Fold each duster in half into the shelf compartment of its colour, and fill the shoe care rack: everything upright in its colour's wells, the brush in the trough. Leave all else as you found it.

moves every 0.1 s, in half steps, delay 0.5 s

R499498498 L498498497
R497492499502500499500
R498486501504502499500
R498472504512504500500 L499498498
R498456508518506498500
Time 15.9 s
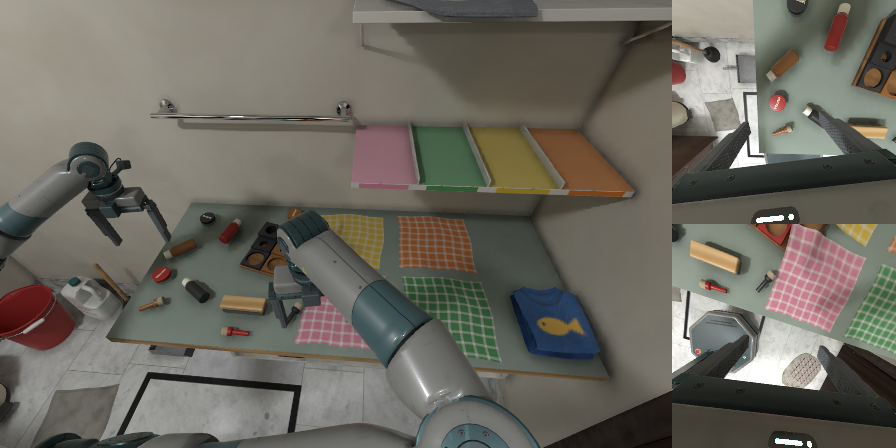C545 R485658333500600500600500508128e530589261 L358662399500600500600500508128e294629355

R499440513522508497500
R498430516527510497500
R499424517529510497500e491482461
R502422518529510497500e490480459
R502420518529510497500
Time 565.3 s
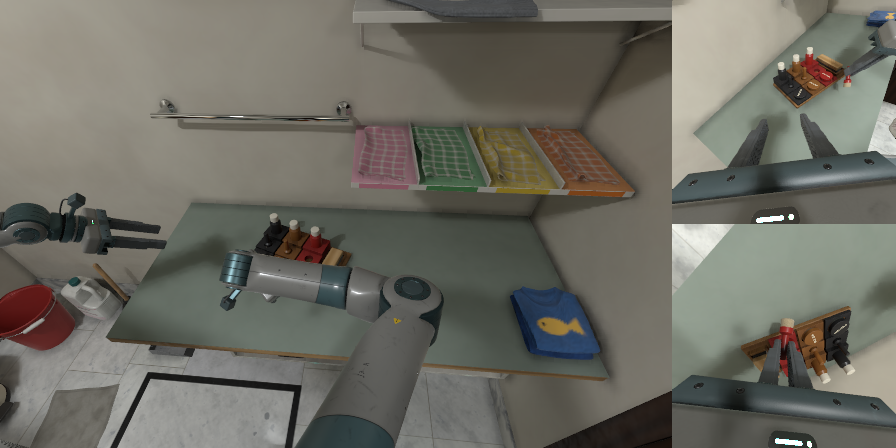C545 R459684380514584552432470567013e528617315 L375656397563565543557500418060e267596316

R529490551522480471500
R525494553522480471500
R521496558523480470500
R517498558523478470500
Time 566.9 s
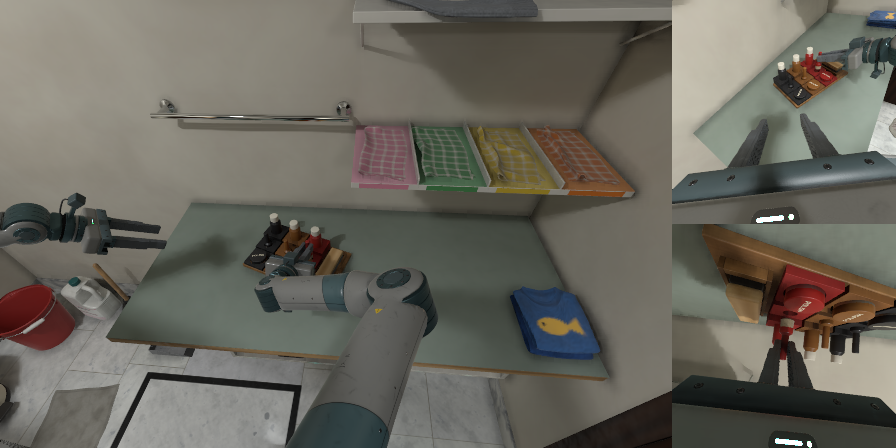C545 R474686412522540589403500524013e525617318 L375656397563565543557500418060e267596316

R493500497
R493502497
R497504499
R502506499
R502506499
R501506497
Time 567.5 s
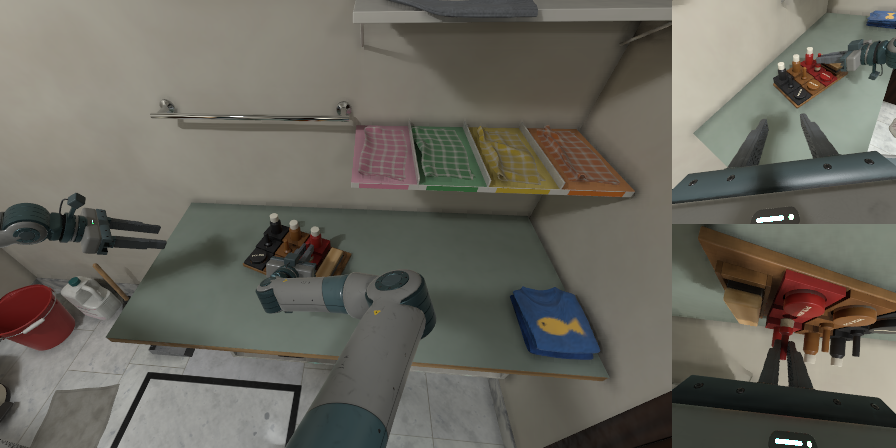C545 R474687412522540589403500524013e524618318 L375656397563565543557500418060e267596316

R501506497
R501508497
R502508499
R501508497
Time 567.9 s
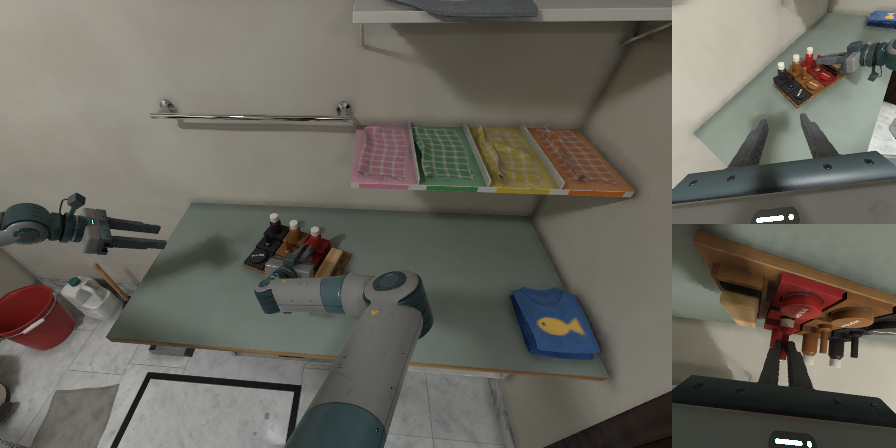C545 R473688412522540589403500524013e524619318 L375656397563565543557500418060e267596316

R501508497
R501510497
R501510497
R499508498
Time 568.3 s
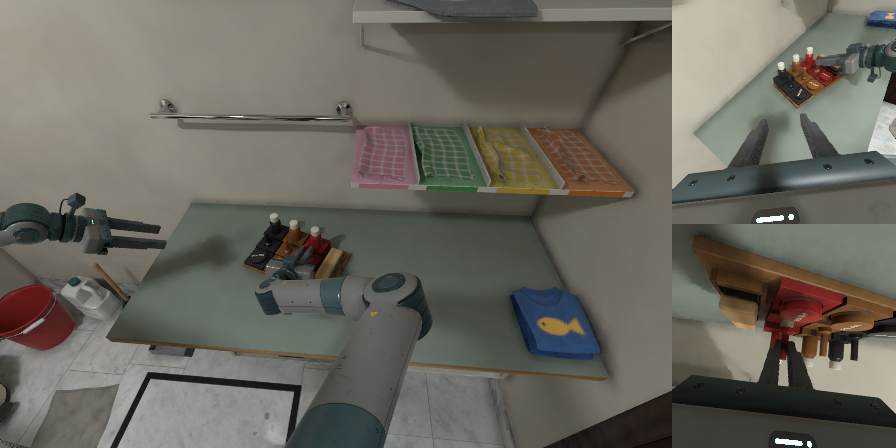C545 R473689412522540589403500524013e523620318 L375656397563565543557500418060e267596316

R499506498
hold
R502502499
hold
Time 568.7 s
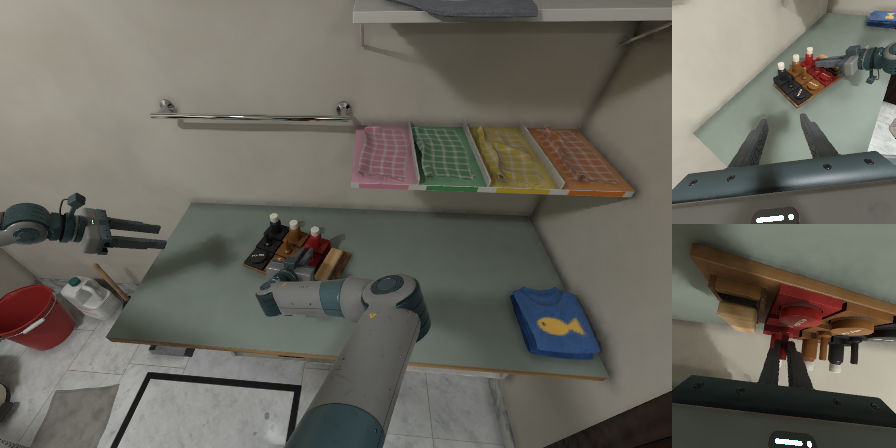C545 R473691412522540589403500524013e523621317 L375656397563565543557500418060e267596316

hold
R501498497500500500517
hold
hold
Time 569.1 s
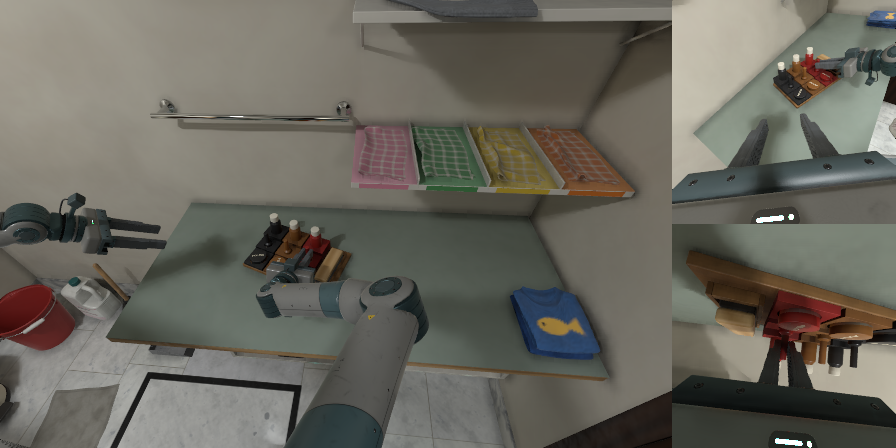C545 R473693412522540589403500524013e522622317 L375656397563565543557500418060e267596316

hold
hold
hold
R501492490
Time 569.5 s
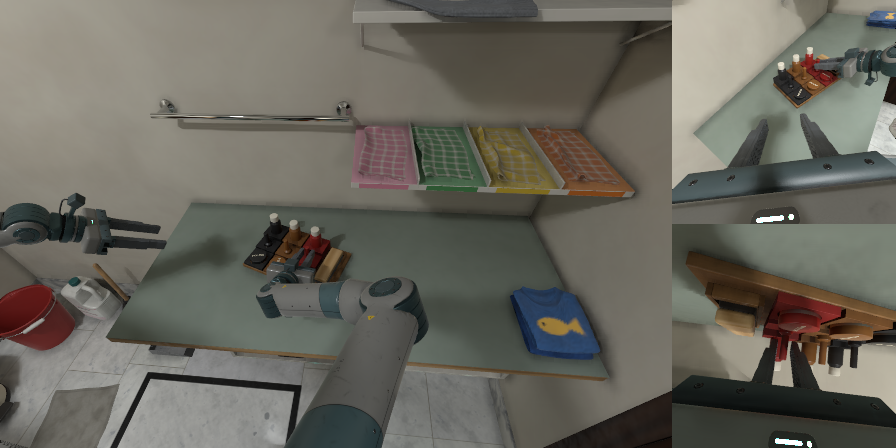C545 R473693412522540589403500524030e522622317 L375656397563565543557500418060e267596316

R498482479
R496468464
R491454453500500500505e521470498
R493442442e527462497
R499432436500502500503
R506426436500504500500
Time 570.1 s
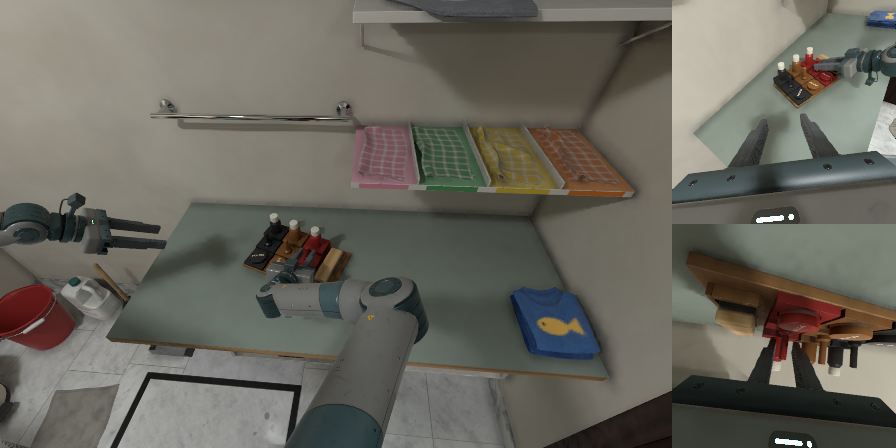C545 R473692412522540589403500524030e523622317 L375656397563565543557500418060e267596316

R513422436500508500507
R521422438498510501500
R526424437498510501506
R533424440500512500500
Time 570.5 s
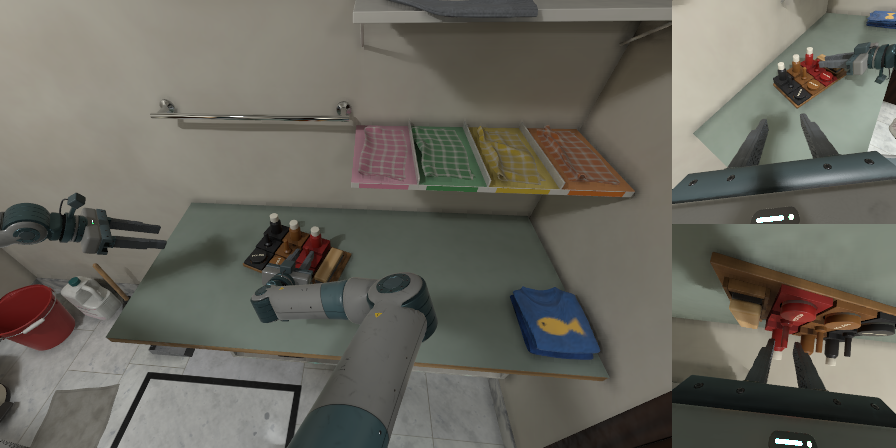C545 R471685404521540589403500523037e527616316 L375656397563565543557500418060e267596316

R535424444500512500500e525456491
R540422448500512500500
R541418454500510500505
R547416459500510500500
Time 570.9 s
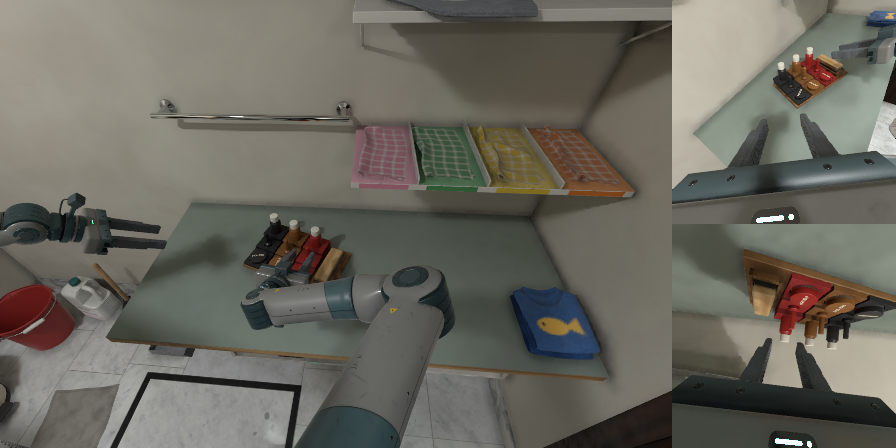C545 R473672393525540588404500527050e533609315 L375656397563565543557500418060e267596316

R548416464500508500500
R547414466500510500500
R545416466500510500504
R541422468
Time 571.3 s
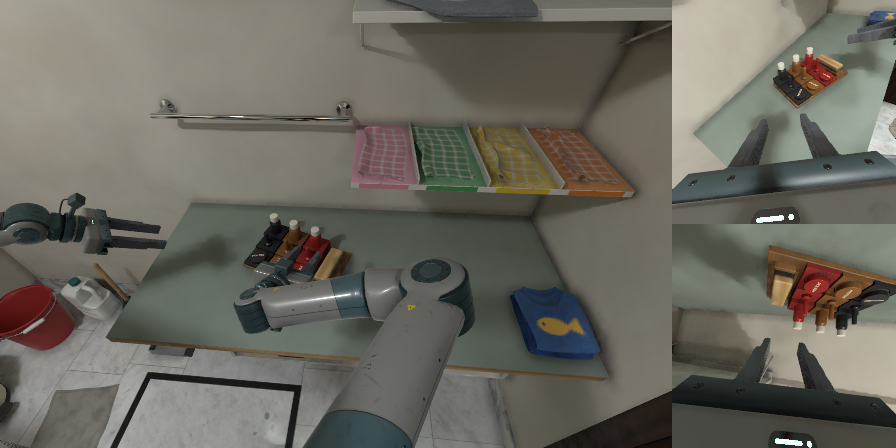C545 R479659384530541586406499533055e539601312 L375656397563565543557500418060e267596316

R538430470501508497500
R530446476
R521462481500504500500
R514478488
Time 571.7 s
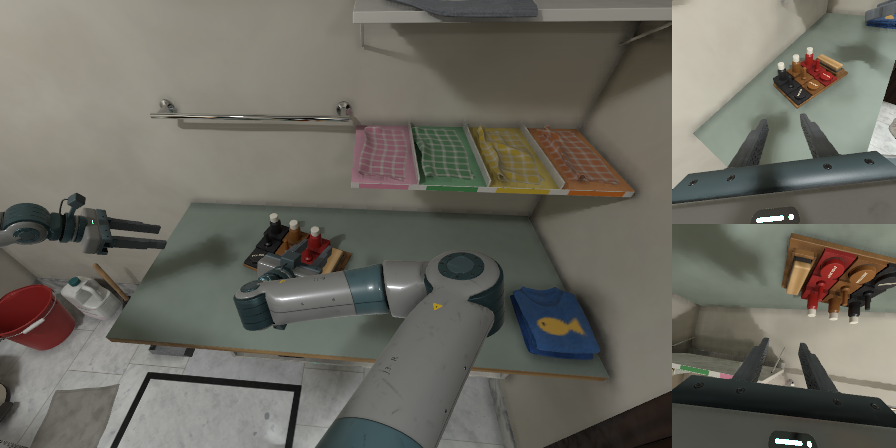C545 R487644378534541585407499538059e545592308 L375656397563565543557500418060e267596316

R507488493500502500500
hold
R501498497
hold
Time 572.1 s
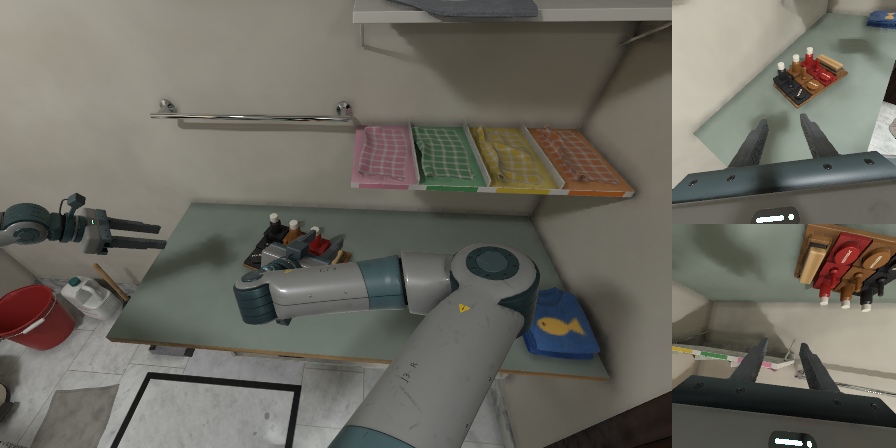C545 R493633373538541583409500541059e549586304 L375656397563565543557500418060e267596316

hold
hold
hold
hold
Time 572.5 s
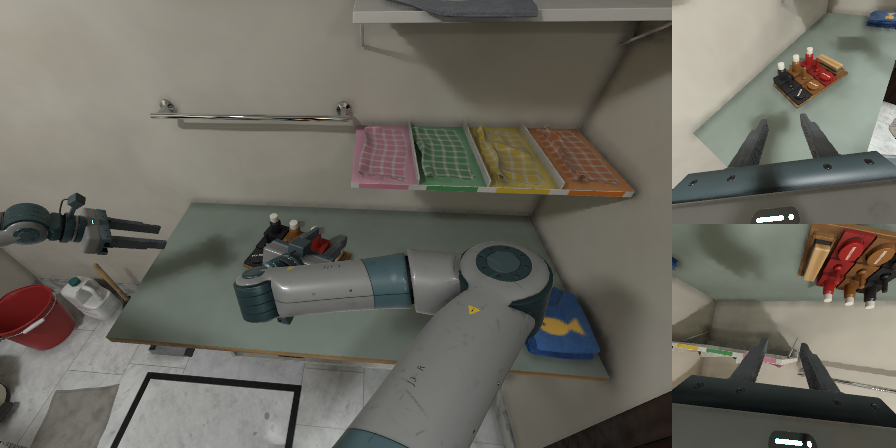C545 R494632372538541583409500542059e550585303 L375656397563565543557500418060e267596316

hold
hold
hold
hold
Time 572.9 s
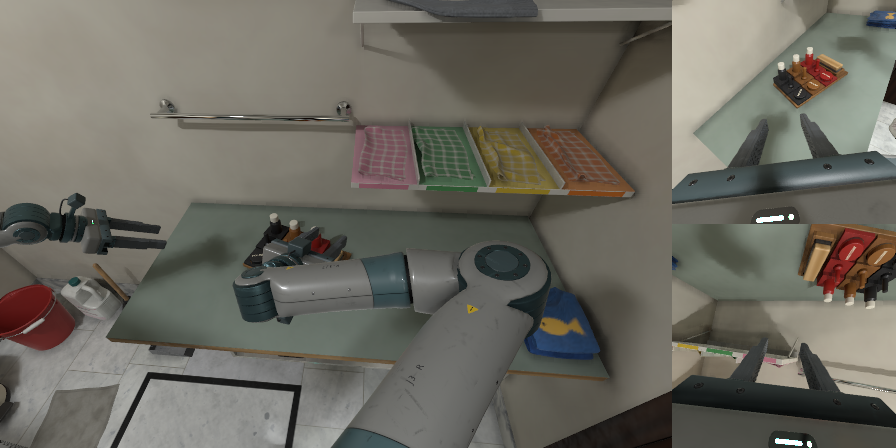C545 R494632373538541583409500542059e550585304 L375656397563565543557500418060e267596316

hold
hold
hold
hold
